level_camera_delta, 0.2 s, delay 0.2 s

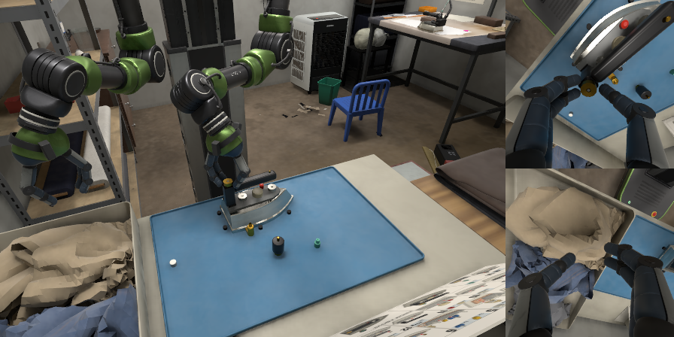R -402 396 481, 0 100 0, 68 0 73, 41, tips 0 -30 145, 12 29 147, -12 29 146. L -81 479 605, -1 100 0, 90 0 -45, 26, tips 0 22 145, 12 -21 147, -12 -21 147. Base. Camera 1419, -2 59 81, 100 4 0

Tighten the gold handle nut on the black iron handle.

R500500500500500500501t500500500i500500500m500500500 L500499499500500500494t500495499i500505499m500505499 B500500500
